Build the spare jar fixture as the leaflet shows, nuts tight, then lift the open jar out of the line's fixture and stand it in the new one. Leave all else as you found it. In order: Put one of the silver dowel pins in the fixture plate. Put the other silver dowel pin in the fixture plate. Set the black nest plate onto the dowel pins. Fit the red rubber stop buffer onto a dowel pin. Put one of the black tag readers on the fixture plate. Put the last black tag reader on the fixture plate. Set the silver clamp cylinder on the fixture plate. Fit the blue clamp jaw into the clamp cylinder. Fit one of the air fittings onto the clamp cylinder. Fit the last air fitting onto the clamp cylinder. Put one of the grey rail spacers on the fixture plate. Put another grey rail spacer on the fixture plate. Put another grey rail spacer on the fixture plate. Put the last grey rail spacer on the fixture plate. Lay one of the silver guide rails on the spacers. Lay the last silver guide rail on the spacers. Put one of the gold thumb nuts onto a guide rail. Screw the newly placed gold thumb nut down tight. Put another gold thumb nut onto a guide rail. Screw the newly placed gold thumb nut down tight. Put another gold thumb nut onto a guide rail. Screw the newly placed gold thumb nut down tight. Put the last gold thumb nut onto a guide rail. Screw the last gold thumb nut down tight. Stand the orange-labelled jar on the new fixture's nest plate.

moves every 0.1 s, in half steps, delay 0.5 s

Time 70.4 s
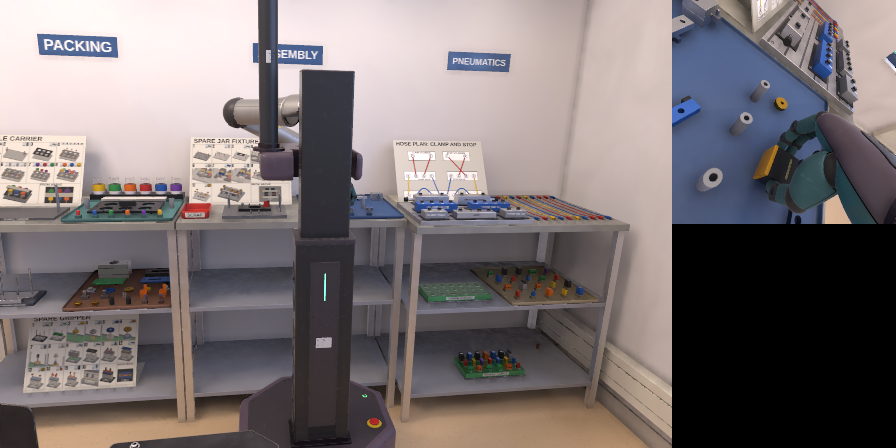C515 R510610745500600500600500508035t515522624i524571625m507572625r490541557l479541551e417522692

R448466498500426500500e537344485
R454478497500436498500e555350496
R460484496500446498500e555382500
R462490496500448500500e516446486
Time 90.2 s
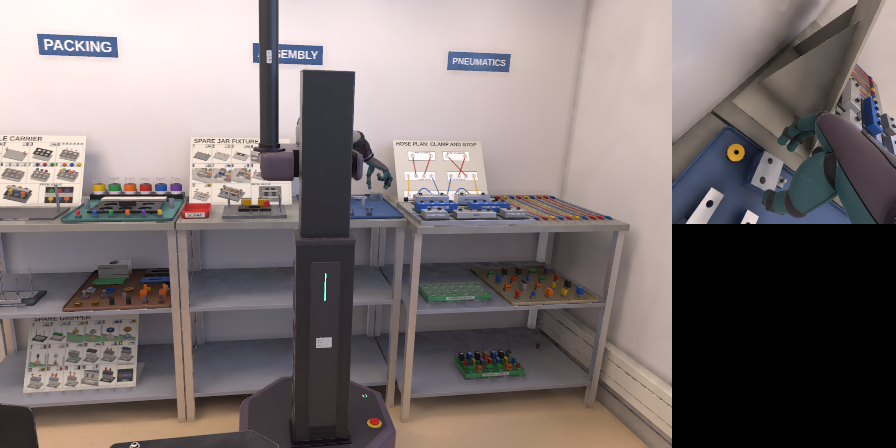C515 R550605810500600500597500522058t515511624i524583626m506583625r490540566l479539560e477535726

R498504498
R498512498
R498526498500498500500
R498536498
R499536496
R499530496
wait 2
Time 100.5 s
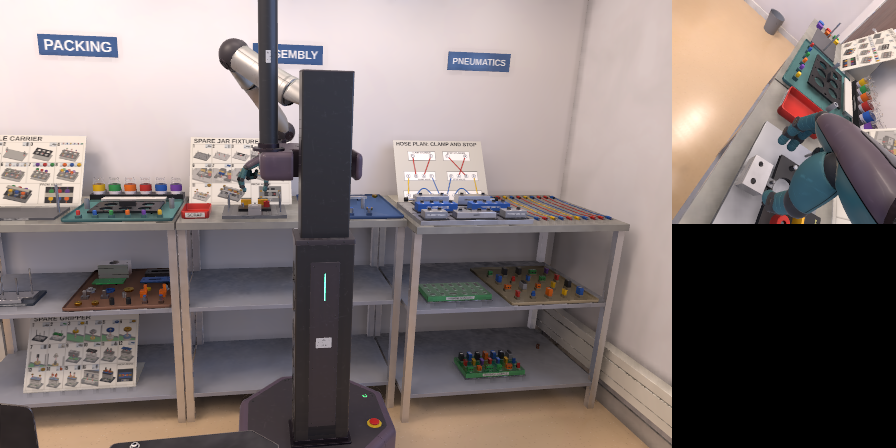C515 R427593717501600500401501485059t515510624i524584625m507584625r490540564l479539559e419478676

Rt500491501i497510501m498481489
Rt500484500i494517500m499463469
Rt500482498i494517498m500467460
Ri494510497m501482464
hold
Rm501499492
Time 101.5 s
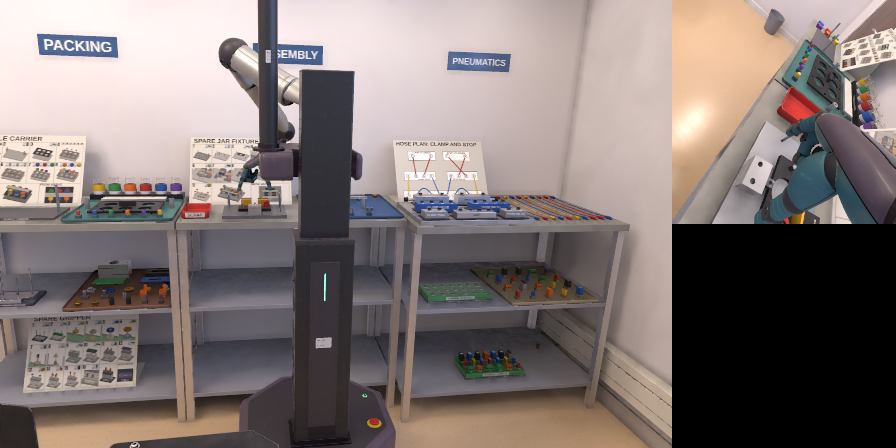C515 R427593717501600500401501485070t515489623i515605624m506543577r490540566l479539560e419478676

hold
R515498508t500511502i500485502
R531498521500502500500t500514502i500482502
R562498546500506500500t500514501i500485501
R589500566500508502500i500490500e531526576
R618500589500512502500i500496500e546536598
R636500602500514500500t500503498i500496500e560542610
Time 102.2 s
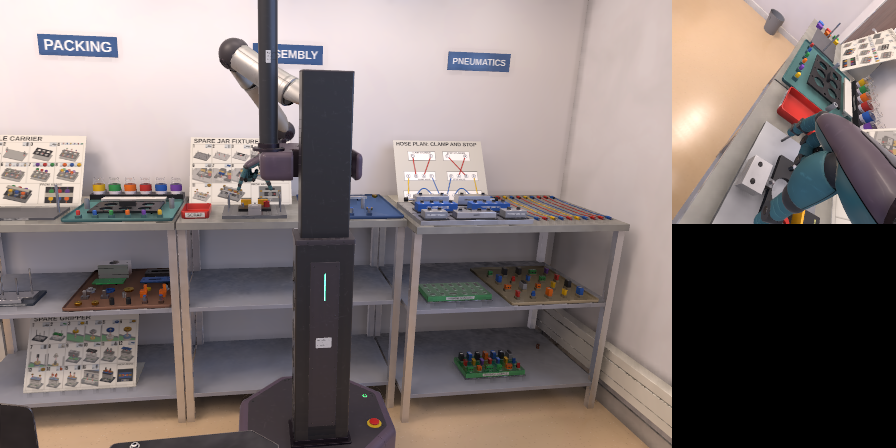C515 R427593717501600500401501485071t515488623i515605624m507543575r490540566l479539560e419478676

R647498610500516500500t500501500i500499500e575544615
R651498610500516500500t500504500i500493499m500500499r500500499l500500499e586544612
R653498611500516500500t500504500i500499500m499500500r499500500l501500500e595546606
R653500611502516500500t500503500r500500501e602548599
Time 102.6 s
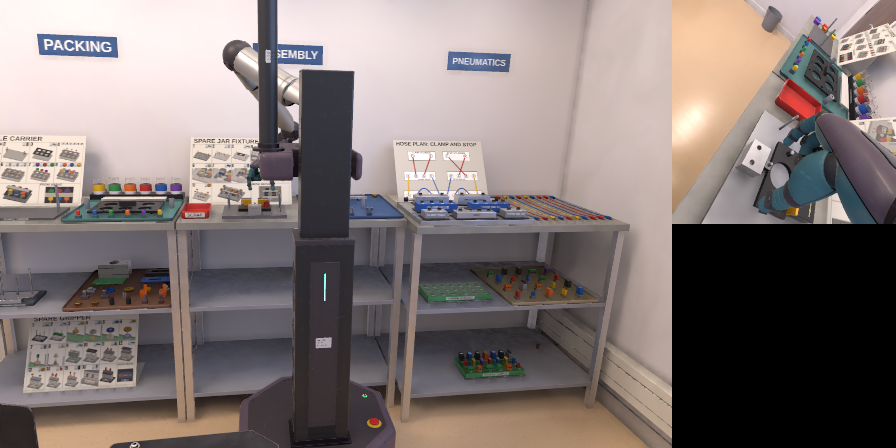C515 R437593724500600499401500488044t515504625i515585626m507543575r490540566l479539560e424481687

R653500613502516500500t500503500r500500501e611550592
R653500613502516500500t500505500i501494500m500500499r500500499l500500499e622552586
R651504612500516500500t500502500i500501500m501500500r500500499l499500500e628556576
R649514608500516500500i500502500e633562567
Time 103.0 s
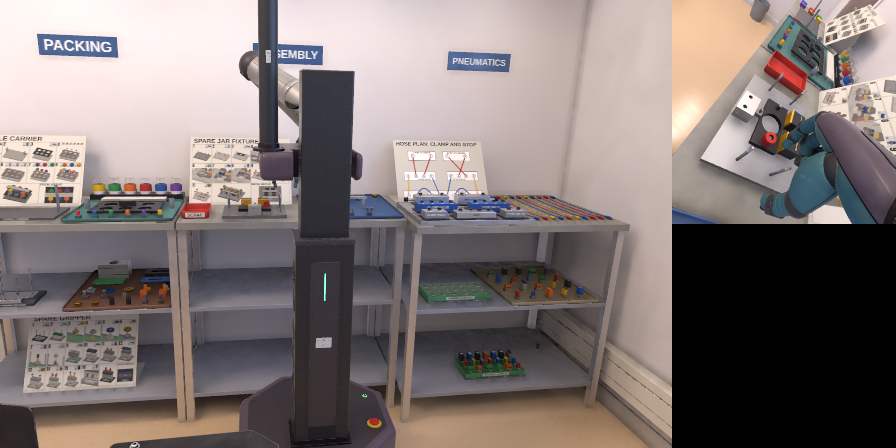C515 R459593742500600499400500496039t515507625i515580625m507543574r490540566l479539559e437488705

R635534598502516500500r500500501l500500501e629572556
R615554582502514500500
R579562555
R544556531502506498500
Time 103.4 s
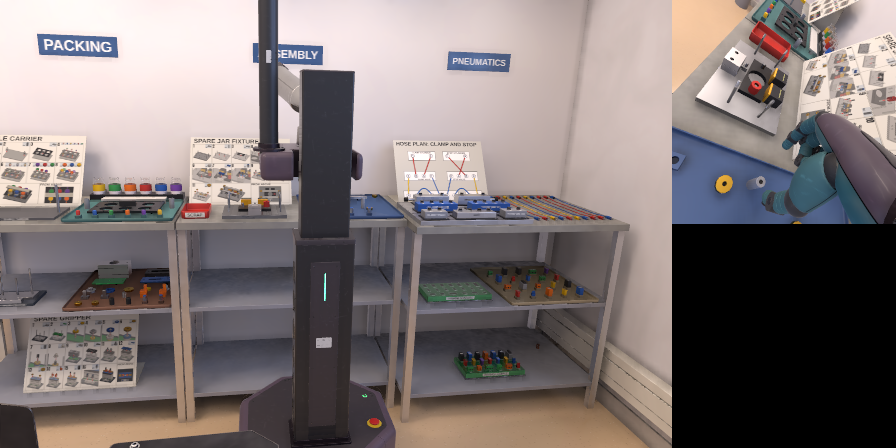C515 R483593760500600499400500505034t515512625i515579626m506543574r490540566l479539559e455496719

R518538513
hold
hold
hold
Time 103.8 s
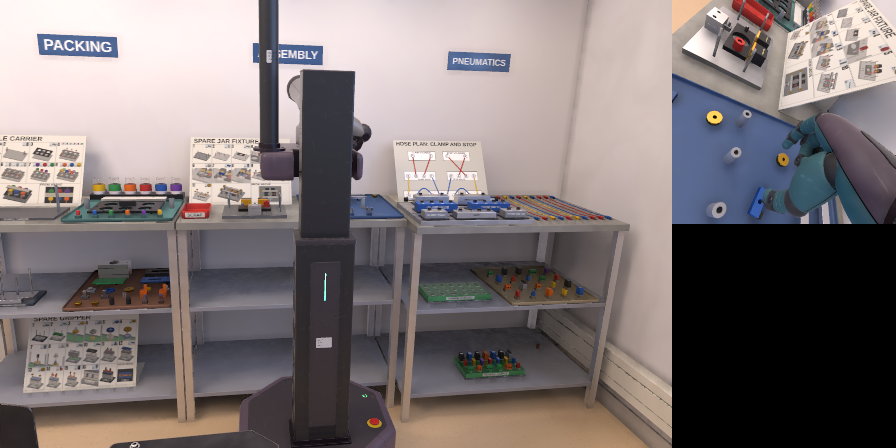C515 R504599776500600499401500513036t515511625i515582626m507543574r490540566l478539560e474508727

hold
hold
hold
R498498498
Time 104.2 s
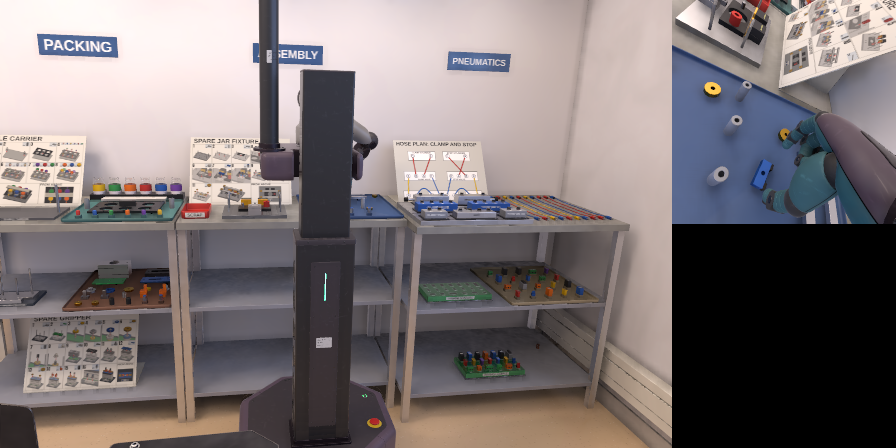C515 R507605779500600499401500515036t515511625i515582626m507543574r490540566l478539560e478511728

R496498497
hold
hold
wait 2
R502504498
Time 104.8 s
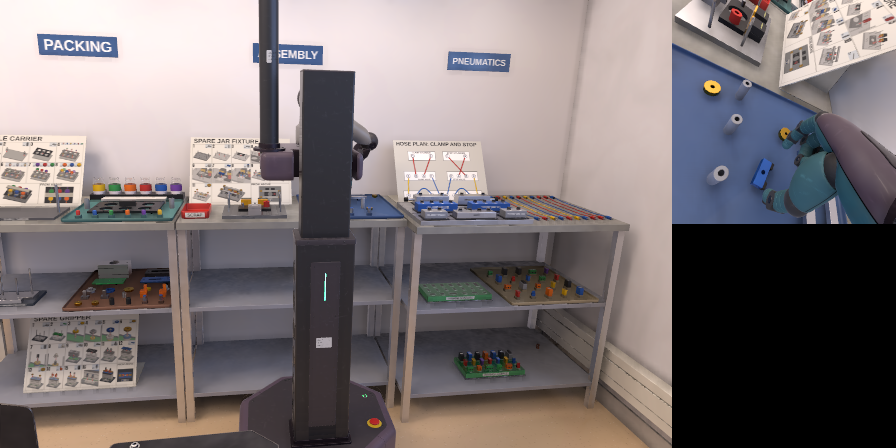C515 R507605779500600500401501515036t515511625i515582626m507543574r490540566l478539560e477511728

R502512498
R502528500
R500540500
R500550500e512538504
R500552498e512542504
R500542498e510536504
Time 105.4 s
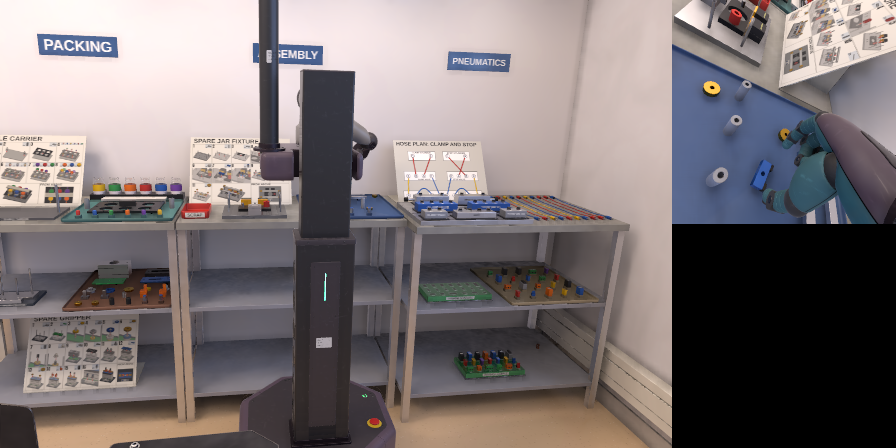C515 R507605779501600500401501515036t515511625i515582626m507543574r490540566l478539560e477511728

R500532498
hold
hold
hold
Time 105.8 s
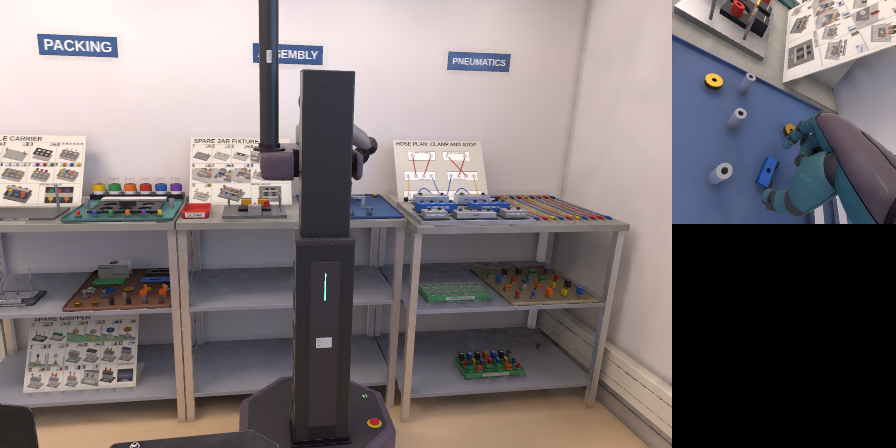C515 R507612779501600500401501515036t515511625i515582626m507543574r490540566l478539560e479516728

Rt500505500i500495500
R500500498
Rt500505500i500495500
Rt500504500i500494500
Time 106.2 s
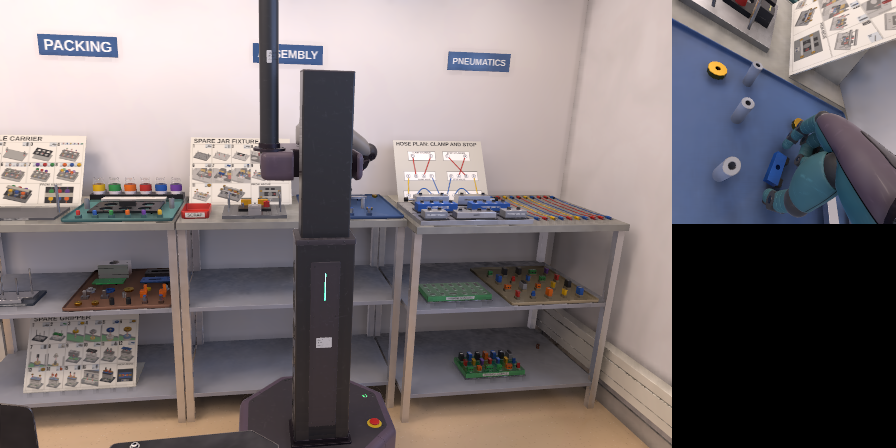C515 R507617779500600500401501515036t515511625i515582626m507543574r490540566l478539560e480519728

Rt500504500
Rt500504500i500494500
Rt500505500i500494500
Rt500501500i500499500
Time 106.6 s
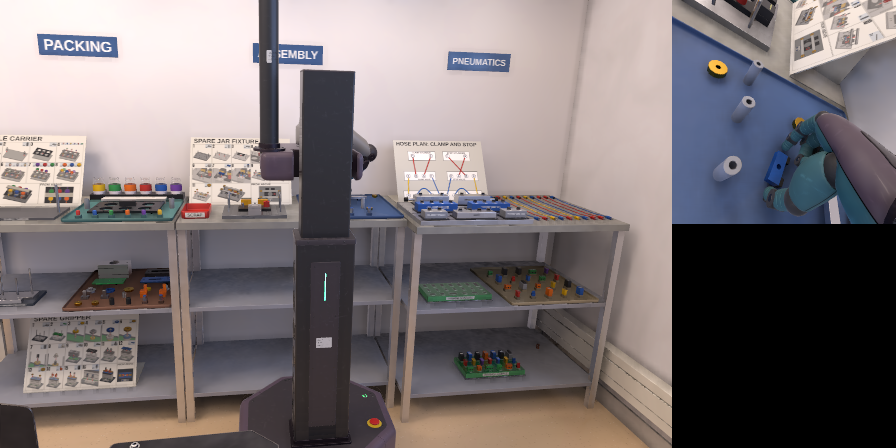C515 R507617779501600500401501515030t515515625i515578626m507543574r490540566l478539560e480519728

Rt500505499i500494499m500500499r500500499l500500499
Rt500511497i501489497m500500497r500500497l501500497
Rt501515497i502485496
R500500498m500500497r500500497l501501497
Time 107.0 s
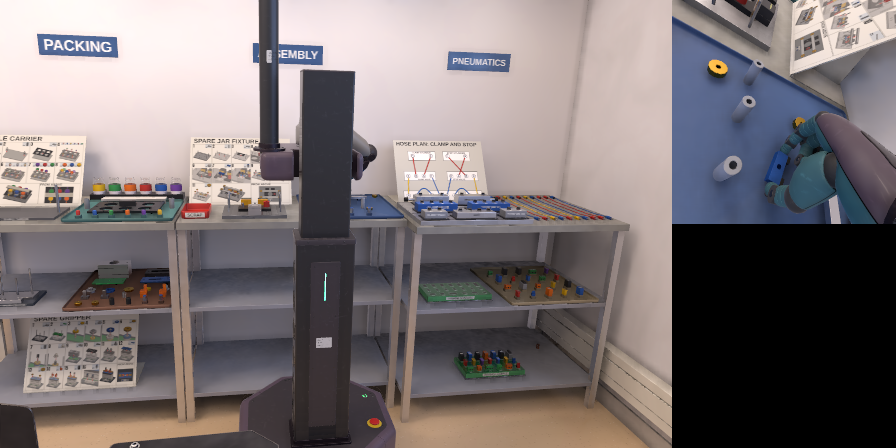C515 R507617779501600500401501515023t515519625i515572626m507543574r490540566l478539560e480519728

Rt501515497i502485497m500500497r500500497l501501497
Rm500500497r500500497
R500498498m500500497r500500497l500500498
hold
Rm500500497r500501497l500500498
